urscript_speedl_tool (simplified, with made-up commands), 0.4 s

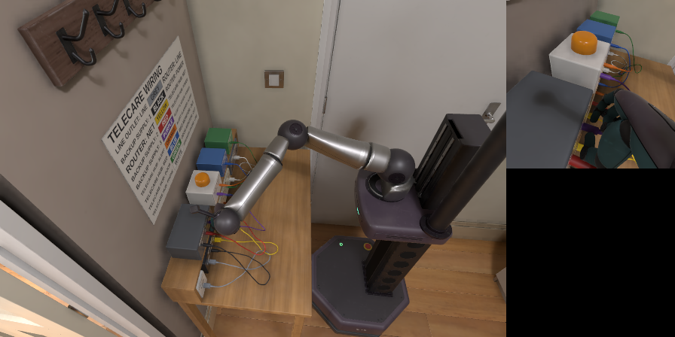R -207 893 562, -44 90 1, 16 6 99, 7, tips 16 31 106, 18 64 108, 7 44 66, -10 42 58, -22 41 53. Base. Camera 1845, -5 73 68, 100 6 0

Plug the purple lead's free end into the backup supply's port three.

speedl(in_tool([-0.004, -0.001, -0.033, 0.01, 0.00, -0.01]), a=5)
rq_move(227)
set_thumb([0.005, -0.003, 0.000])
set_index([-0.001, -0.003, 0.002])
set_middle([0.000, 0.002, 0.013])
set_ring([0.000, -0.003, 0.010])
set_little([0.001, -0.003, 0.006])
set_base([0.000, 0.000, 0.000])
